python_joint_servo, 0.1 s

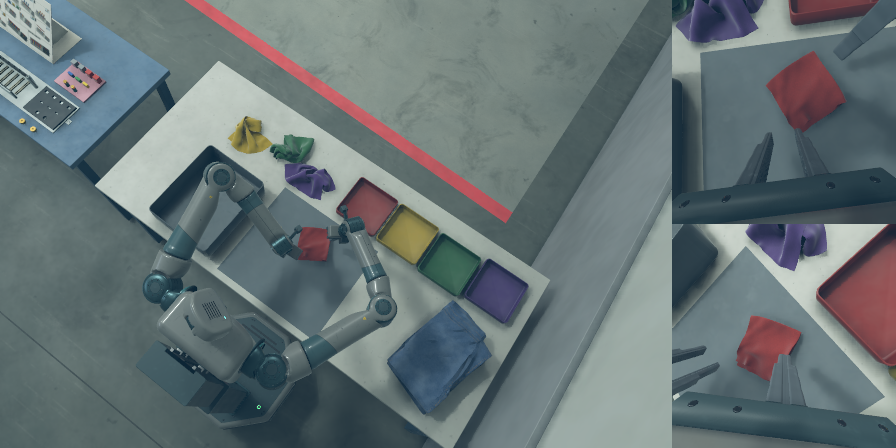R joints 86 29 -92 86 99 -73 15, 661 -76 896, -5 30 -95, 64 -72 -26, 0. L joints 109 13 -122 121 78 -64 112, 519 38 885, 24 5 -97, 6 -100 -4, 40. Torso joints 684. Base. Camera 52 -410 2976, 30 16 -94, 59 -81 5
right.servo_j([1.506, 0.504, -1.612, 1.500, 1.735, -1.267, 0.253])
right.gripper.move(0.000)
left.servo_j([1.896, 0.226, -2.133, 2.103, 1.365, -1.117, 1.955])
left.gripper.move(0.040)
torso.move(0.684)
base.move(0.000, 0.000, 0.000)

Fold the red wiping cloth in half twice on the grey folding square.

right.servo_j([1.506, 0.504, -1.612, 1.499, 1.735, -1.267, 0.252])
left.servo_j([1.915, 0.252, -2.134, 2.102, 1.414, -1.088, 1.857])
